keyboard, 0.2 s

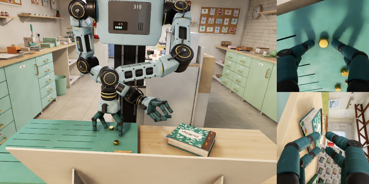R 144 371 763, 73 12 -67, 10 -99 -7, 9, tips 18 -13 131, 19 13 131, -19 13 131, -19 -13 131. L -102 403 679, 0 100 0, 96 0 -27, 32, tips 18 24 131, 19 -24 131, -19 -56 131, -19 55 131. Base. Camera 441, 1 33 94, 100 -4 0

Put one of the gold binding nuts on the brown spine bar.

L> a1 f1 thumb 0 0 1
